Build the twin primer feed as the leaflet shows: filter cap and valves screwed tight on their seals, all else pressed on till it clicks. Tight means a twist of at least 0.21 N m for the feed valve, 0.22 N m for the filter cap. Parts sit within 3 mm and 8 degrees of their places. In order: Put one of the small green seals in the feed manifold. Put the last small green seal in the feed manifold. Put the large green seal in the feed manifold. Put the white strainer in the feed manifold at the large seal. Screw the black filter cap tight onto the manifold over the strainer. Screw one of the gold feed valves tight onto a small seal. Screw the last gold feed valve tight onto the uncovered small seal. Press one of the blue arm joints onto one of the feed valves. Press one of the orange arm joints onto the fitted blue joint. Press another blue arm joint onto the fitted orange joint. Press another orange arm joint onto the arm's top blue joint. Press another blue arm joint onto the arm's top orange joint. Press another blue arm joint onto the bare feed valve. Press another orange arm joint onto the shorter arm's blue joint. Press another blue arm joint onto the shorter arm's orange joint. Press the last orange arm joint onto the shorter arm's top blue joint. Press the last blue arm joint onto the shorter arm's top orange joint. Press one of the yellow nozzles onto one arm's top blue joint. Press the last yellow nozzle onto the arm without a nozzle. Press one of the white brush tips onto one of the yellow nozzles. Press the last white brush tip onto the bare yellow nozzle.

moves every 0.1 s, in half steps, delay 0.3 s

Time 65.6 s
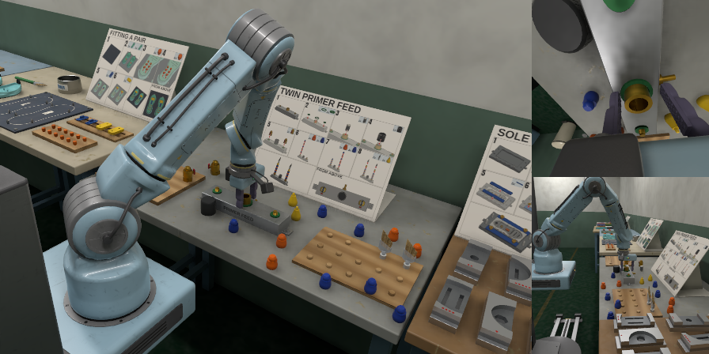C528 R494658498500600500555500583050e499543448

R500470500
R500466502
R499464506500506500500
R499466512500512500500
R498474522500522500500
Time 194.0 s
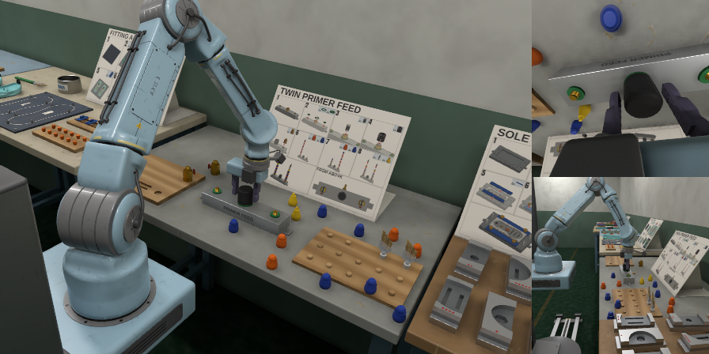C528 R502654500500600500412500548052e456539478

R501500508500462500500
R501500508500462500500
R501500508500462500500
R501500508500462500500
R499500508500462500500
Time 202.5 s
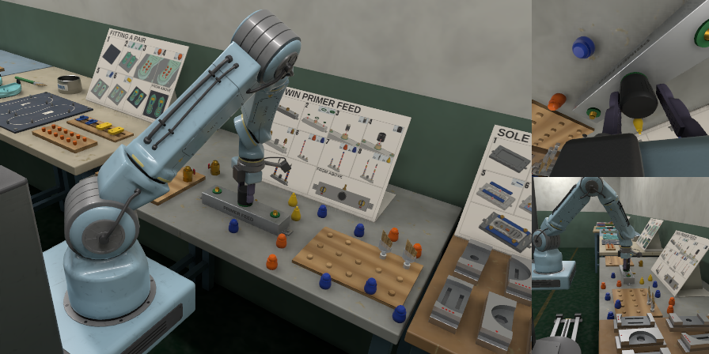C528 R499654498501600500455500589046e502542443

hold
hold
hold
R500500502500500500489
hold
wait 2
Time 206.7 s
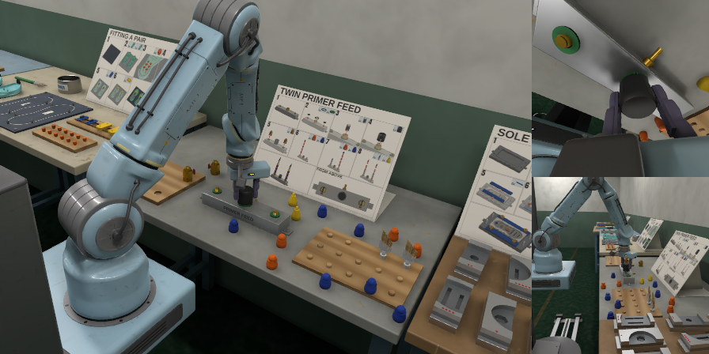C528 R492654501500600500598500521040e483535457

R501502510500538500500
R503502510500538500500
R503502510500540498500
R503502510500540498500
R503502510500538500500
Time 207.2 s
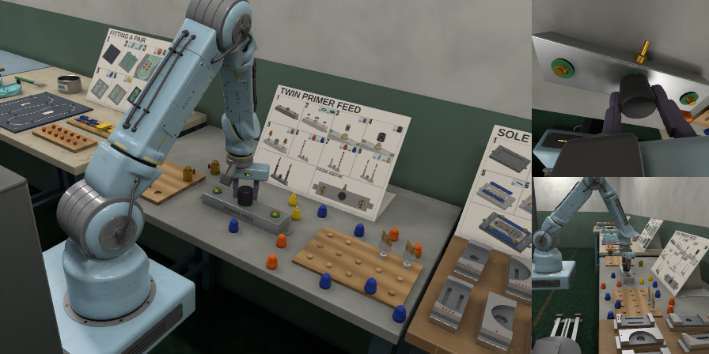C528 R491654503500600500599500488040e480535459

R505502510500538500500
R505502510500540498500
R505502509500538498500
R507502509500538500500
R507502509500538500500
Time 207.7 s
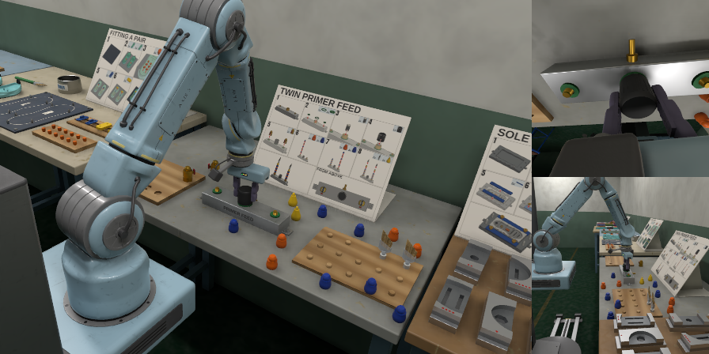C528 R492654505500600500588500453040e477535462

R507502509500538498500
R507502507500540498500
R507502507500540500500
R509502507500540500500
R510502505500538498500
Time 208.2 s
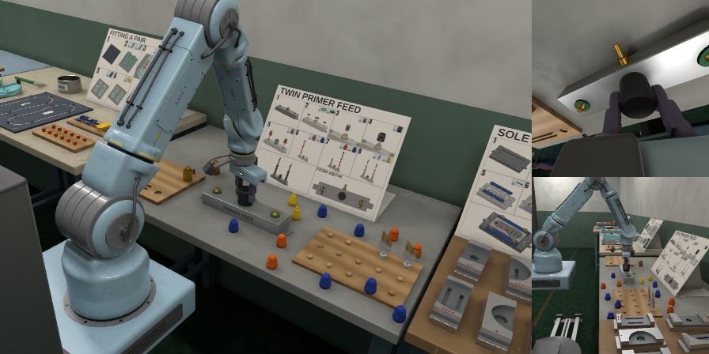C528 R493654506500600500562500422040e474535465

R510502505500538498500
R510502505500540500500
R510502505500540500500
R510502503500538498500
R510502503500538498500
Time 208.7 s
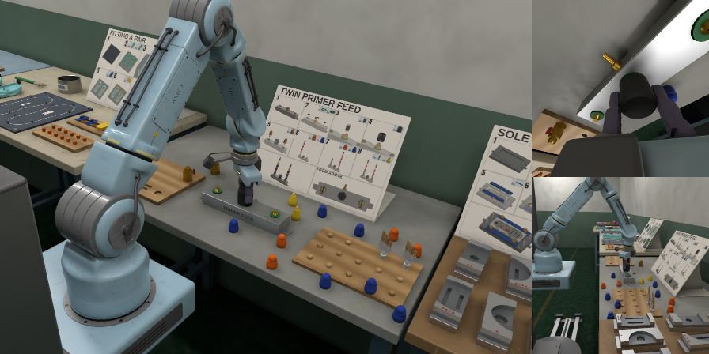C528 R494654507500600500533500406040e471536467

R510502503500538500500
R510502501500538500500
R510502501500540500500
R510502501500540498500
R510502499500538498500
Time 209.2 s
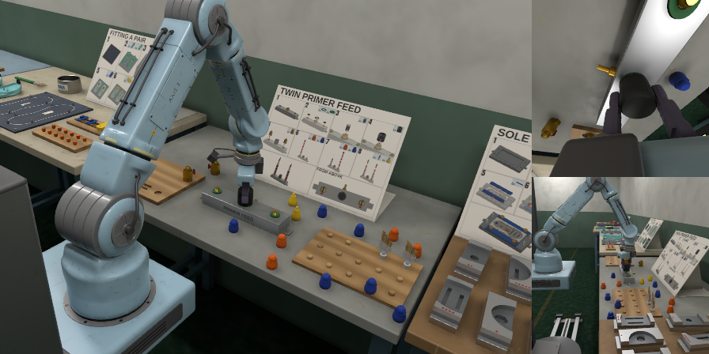C528 R496654507500600500497500400040e469536469

R510502499500540500500
R510502499500540500500
R508502499500538500500
R508502497500540500500
R508502497500540500500
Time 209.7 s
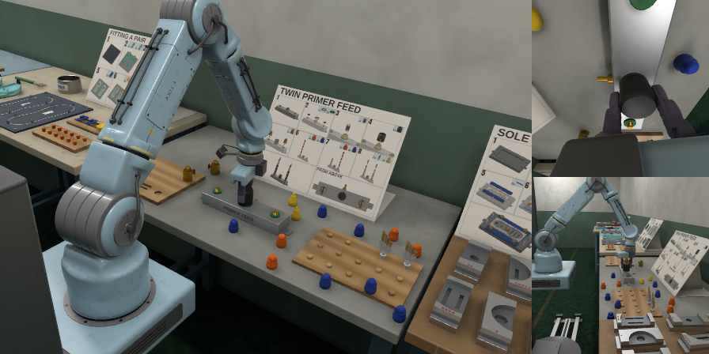C528 R498654507500600500460500408040e466537471

R508502497500540498500
R509502495500540498500
R500500502500492500500
hold
hold
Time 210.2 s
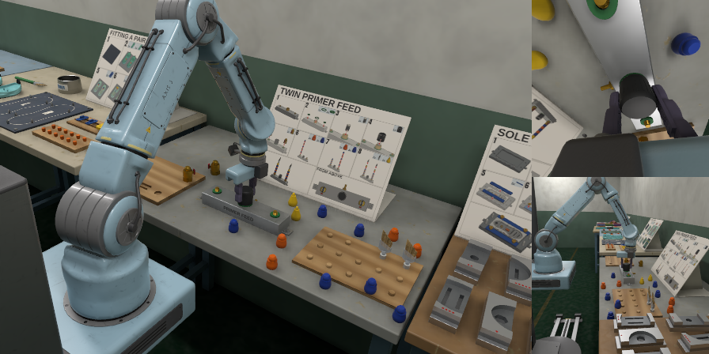C528 R500654506500600500428500431040e463537474

hold
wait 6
R500500502500502500500
R500500500500506500500
R500500500500510500500
R500500500500510500500
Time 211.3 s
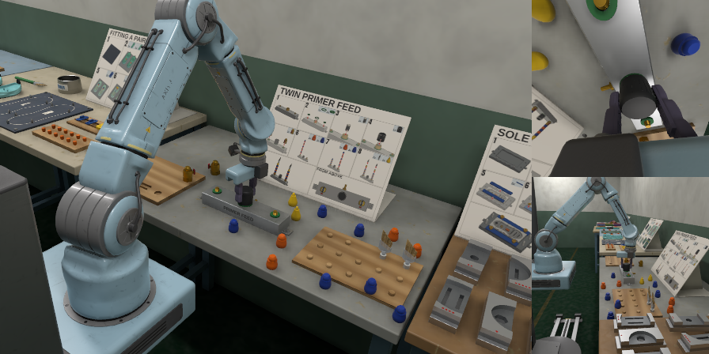C528 R500654506500600500433500426040e464537473

hold
R500500500500504500500
hold
hold
hold
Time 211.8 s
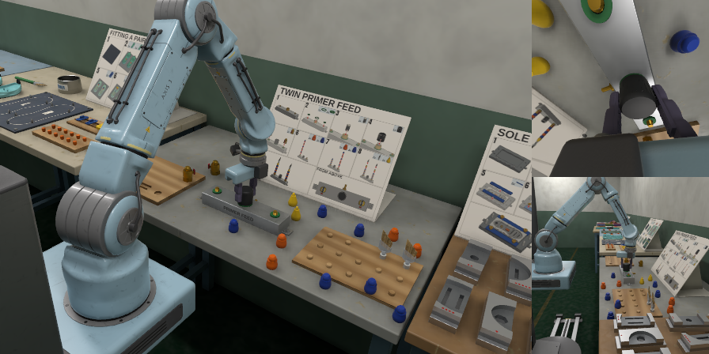C528 R500654506500600500429500430040e464537473

R500500500500506500500
R500500500500510500500
R502500500500510500500
R502500500500510500500
R502500500500508500500
hold
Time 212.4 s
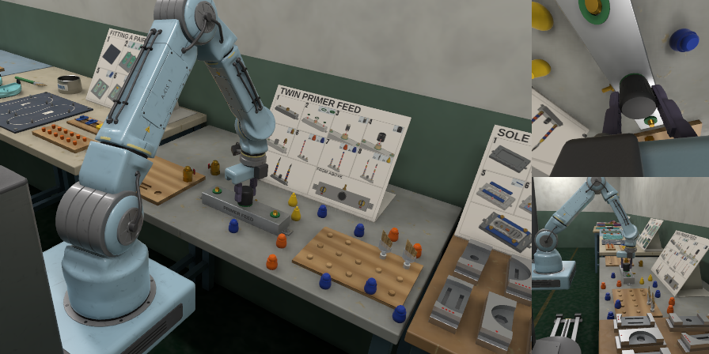C528 R500654506500600500426500433040e463537474

R500500500
hold
hold
R500500500500502500490
hold
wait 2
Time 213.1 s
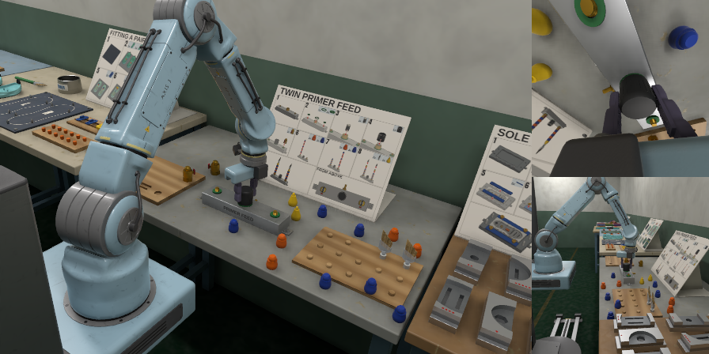C528 R500654506500600500424500435039e463537474

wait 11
R500500500500504500500
R502500500500508500500
R502500500500510500500
R502500500500510500500
hold
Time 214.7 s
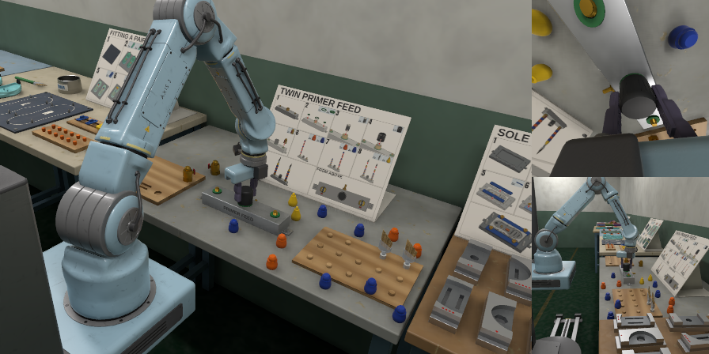C528 R500654506500600500423500436039e463537474

R500500500
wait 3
R500500500500506500500
R500500500500508500500
R500500500500510500500
R500500500500510500500
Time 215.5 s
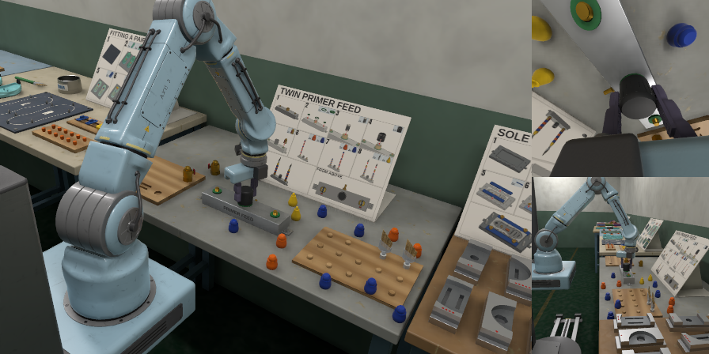C528 R500654506500600500421500439039e463537474

hold
hold
hold
hold
hold
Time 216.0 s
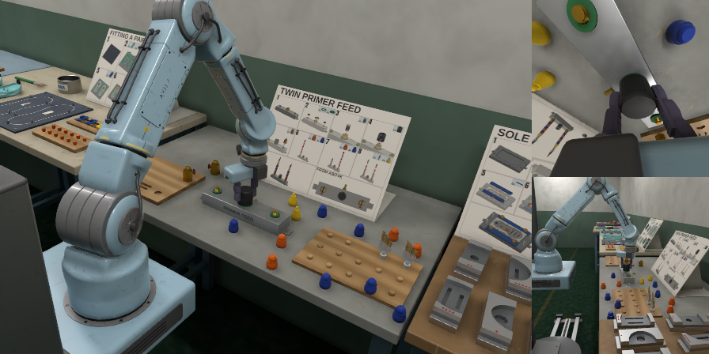C528 R500654505500600500418500443039e462538474

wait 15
R500500500500502500514
R500500500500502500510
hold
hold
R500500500
R504500500
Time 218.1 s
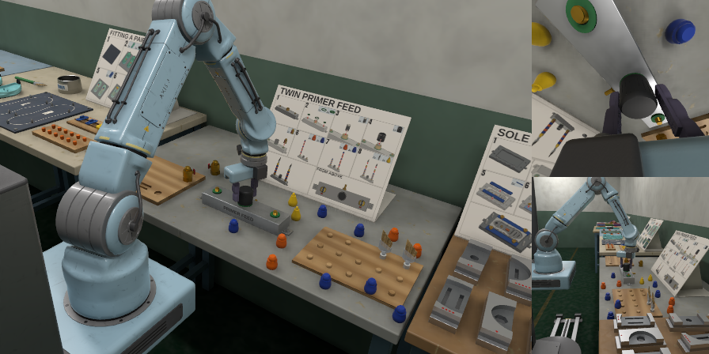C528 R500654506500600500417500444049e462538474

R504500502
R504500502
hold
hold
R500492500
R498482500
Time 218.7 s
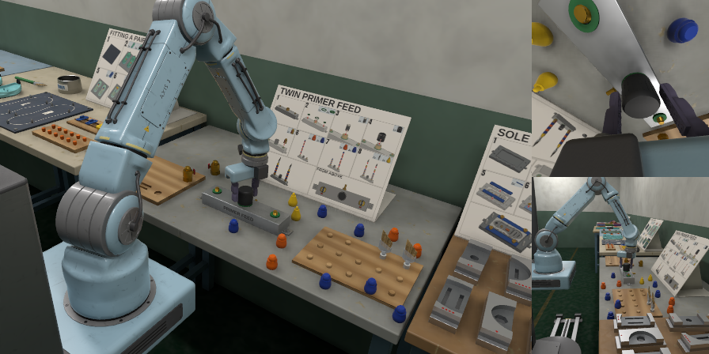C528 R501654506500600500417500444049e462538475

R498470500
R500464500
R498458502
R493456505500498500500
R483462515500484500500
R474472522500472500500
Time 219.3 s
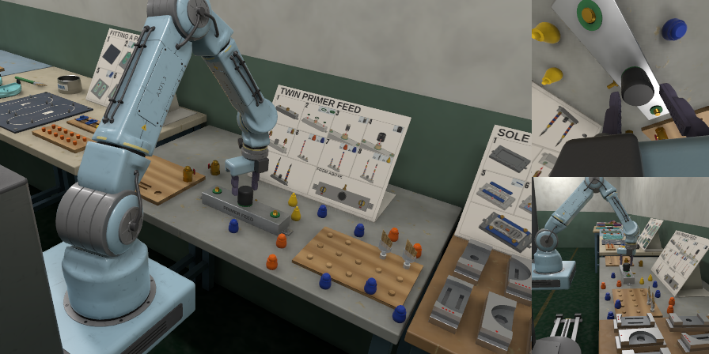C528 R501647506500600500417500444049e459534471

R465484529500466500500
R461492531500466500503
R461498531500466500503
R461500531500466500497
R463500531500466500500
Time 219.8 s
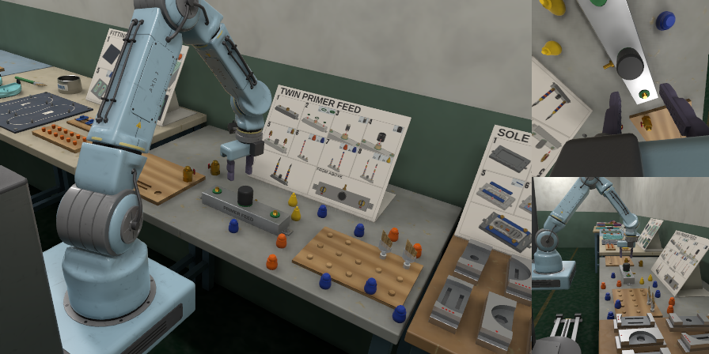C528 R495639510500600500428500430049e455531468

R463500531500466500496
R461500529500466500500
R459500530500466500500
R461500531500466500500
R461500531500466502497
